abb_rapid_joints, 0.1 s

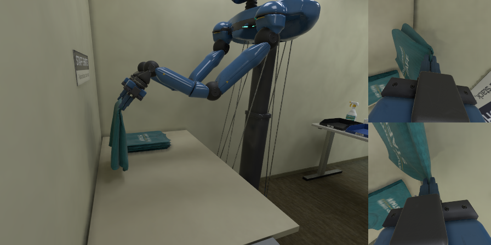R joints -10 39 76 -6 -77 -81, 772 -118 397, 63 0 -78, 78 0 63, 6. L joints -11 39 75 -7 -77 100, 773 110 396, 63 0 -78, 78 -1 63, 7. Torso joints 843. Base. Camera 806 1026 571, -34 -90 -27, -94 34 3
T_ROB_R: MoveAbsJ [-10.0,39.0,76.4,-6.3,-77.0,-80.6], vmax, fine, tool0;
T_ROB_R: g_MoveTo 5.7;
T_ROB_L: MoveAbsJ [-10.9,39.5,75.4,-7.0,-76.8,99.8], vmax, fine, tool0;
T_ROB_L: g_MoveTo 6.5;
Set_torso [843.0];
Set_base [0.0,0.0,0.0];

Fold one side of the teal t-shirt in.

T_ROB_R: MoveAbsJ [-9.6,41.3,69.7,-6.5,-71.1,-80.4], vmax, fine, tool0;
T_ROB_R: g_MoveTo 4.1;
T_ROB_L: MoveAbsJ [-10.4,42.1,68.5,-6.8,-70.9,100.1], vmax, fine, tool0;
T_ROB_L: g_MoveTo 4.2;
Set_base [-0.1,-0.1,0.0];
